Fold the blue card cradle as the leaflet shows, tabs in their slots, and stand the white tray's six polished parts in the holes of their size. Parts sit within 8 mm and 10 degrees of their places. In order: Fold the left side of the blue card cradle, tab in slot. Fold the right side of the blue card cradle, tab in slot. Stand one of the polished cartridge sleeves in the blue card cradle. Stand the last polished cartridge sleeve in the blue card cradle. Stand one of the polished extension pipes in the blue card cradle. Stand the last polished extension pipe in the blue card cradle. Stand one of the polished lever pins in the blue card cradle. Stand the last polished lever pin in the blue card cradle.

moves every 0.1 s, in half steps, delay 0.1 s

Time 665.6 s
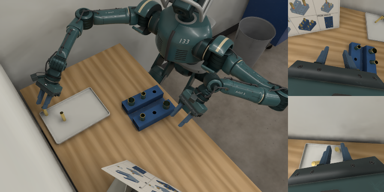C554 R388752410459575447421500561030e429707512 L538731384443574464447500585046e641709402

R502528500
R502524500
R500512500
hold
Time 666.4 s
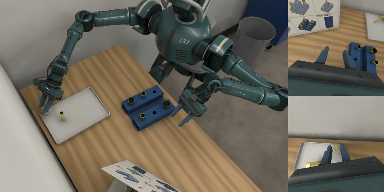C554 R389758410459575447421500561017e429709512 L538731384443574464447500585046e641709402

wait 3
R500500500500500500494
R500498500
R500492500
R500480500
R502464500
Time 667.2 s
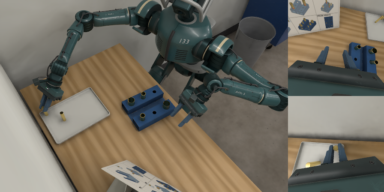C554 R389757410459575447421500561015e429709512 L538731384443574464447500585046e641709402

R512440502500498500500
R531424503498494500500
R564440506498492500500
R591470509500492500500e496476527
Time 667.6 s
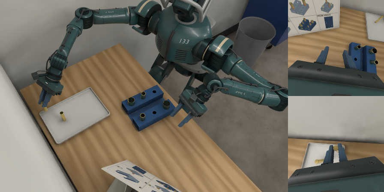C554 R393744410461574446419500559015e429704515 L538731384443574464447500585046e641709402

R607488508502492500500e498480525
R611494510500492500500e499484518
R611498510500492500500e501486508
R611498510500492498500
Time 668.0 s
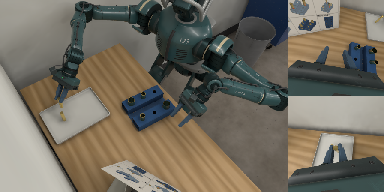C554 R416741413463574443416500554015e429700519 L538731384443574464447500585046e642709402

R613498507502490498500
R610496506500490500500
R612496501500492500500
R612498501500492500500
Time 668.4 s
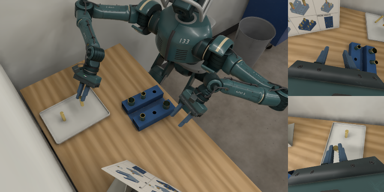C554 R439740415467574441412500548015e430698516 L538731384443574464447500585046e641709402

R611498500500492500500e515480459
R609496498500492500500e520476452
R611496496502492500500
R610496494500492500500
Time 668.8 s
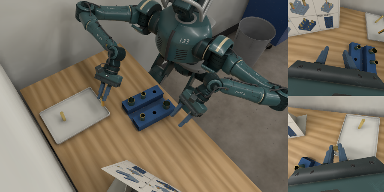C554 R463739415471574439410500543015e434693506 L538731384443574464447500585046e641709402

R610496494500492500500
R610496492500492500500
R610498492500492498500
R610496492500492498500
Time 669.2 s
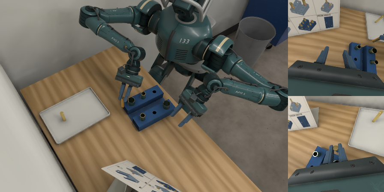C554 R487739413474574438408500538015e443690491 L538731384443574464447500585046e641709402

R610496492500492500500
R608498492500492500500e568482436
R596516492500492500500
R580534493498494500500
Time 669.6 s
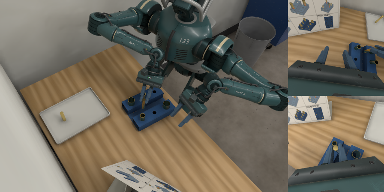C554 R511739412478574437406500533015e457688478 L538731384443574464447500585046e641709402

R548544496
R518540499500498500500
R502524502
hold
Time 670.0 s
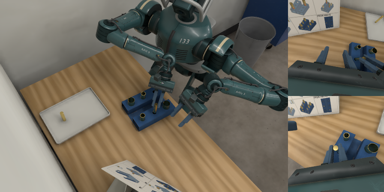C554 R519747411479574436405500531015e461691472 L538731384443574464447500585046e641709402

hold
hold
R498498498
hold
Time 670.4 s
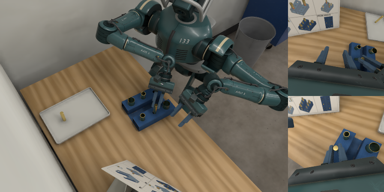C554 R519748412480574436405500530015e461691472 L538731384443574464447500585046e642709402

hold
R498500502
hold
R500502502
R500504500
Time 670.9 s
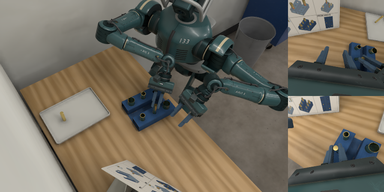C554 R519748412480574436405500530015e461691473 L538731384443574464447500585046e642709402

R500504500
R500506500
R500508500
R500510500
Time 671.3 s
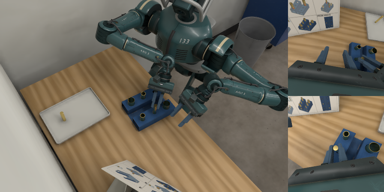C554 R519749412479574436405500531015e461692472 L538731384443574464447500585046e642709402

R500512500
R500512500
R500510500
R500510500
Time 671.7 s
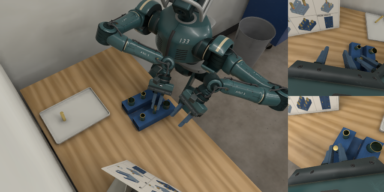C554 R519751412479574436405500531015e461693472 L538731384443574464447500585046e642709402

R500512500
R500512502
R500510502
R500510500
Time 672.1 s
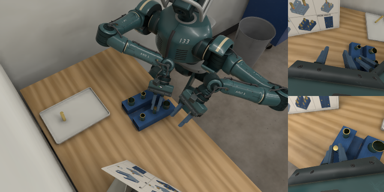C554 R519754412480574436405500531015e461695471 L538731384443574464447500585046e642709402

R500510500
R500510500
R502510500
R500512500
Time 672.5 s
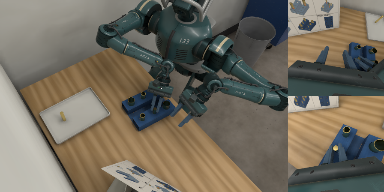C554 R519756412480574436405500530015e461696471 L538731384443574464447500585046e642709402

R500512500
R500508500
hold
R500504500
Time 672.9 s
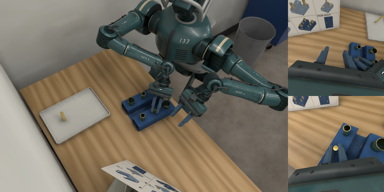C554 R519758412479574436405500531015e461697470 L538731384443574464447500585046e642709402

hold
hold
R500500500500500500500
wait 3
R500500500500500500515
hold
hold
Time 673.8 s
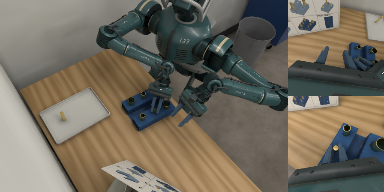C554 R519758412479574436405500531026e462697470 L538731384443574464447500585046e642709402

hold
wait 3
R500498500
R500492500502500500500
R500482500502502500500
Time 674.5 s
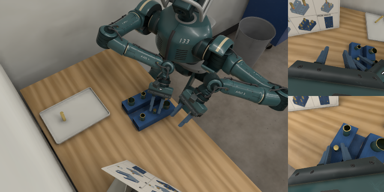C554 R519757412479574436405500530030e461696471 L538731384443574464447500585046e642709402

R494466499502504498500
R484444501504504497500
R461440498506506497500
R428466496507508495500
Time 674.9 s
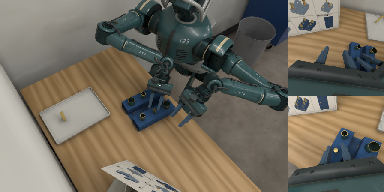C554 R515747412478576439406500534030e458691474 L538731384443574464447500585046e642709402

R404494494509508494500
R396506495509508494500
R396506495510510496500
R395504493510510496500
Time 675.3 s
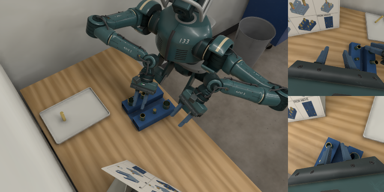C554 R494747410478581446408501540030e446693485 L538731384443574464447500585046e642709402

R395504493509508494500
R394504496509510494500
R396504495509510494500
R395506493510510496500
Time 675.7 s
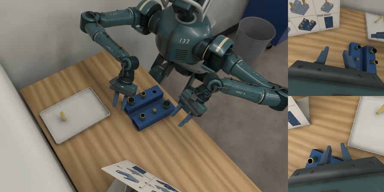C554 R471747409478585453411502546030e438697495 L538731384443574464447500585046e642709402

R395506493510510496500
R396504495510508496500
R396502495507508495500e490504516
R395502493507510495500
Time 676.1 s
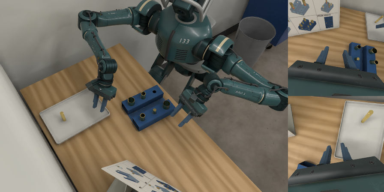C554 R449749407478589461414502552030e435699500 L538731384443574464447500585046e642709402

R395502493510510496500
R396506495510510496500
R398504495508510497500
R404502494508508497500
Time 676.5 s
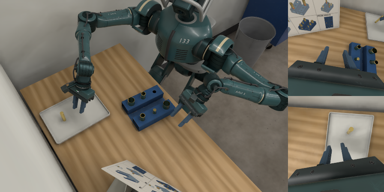C554 R426750405479592468419501558030e435701498 L538731384443574464447500585046e642709402

R416502496508508497500
R437502496506506499500
R459500499502504500500
R482500499
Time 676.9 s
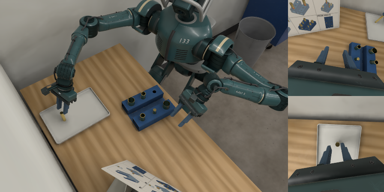C554 R412750405480594473421500561030e438703493 L538731384443574464447500585046e642709402

hold
hold
R502510498
R501522496
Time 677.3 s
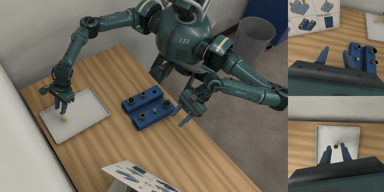C554 R411751404479594473421500562030e438704493 L538731384443574464447500585046e642709402

R501530496
R501530496
R502528500e499504496
R500524500
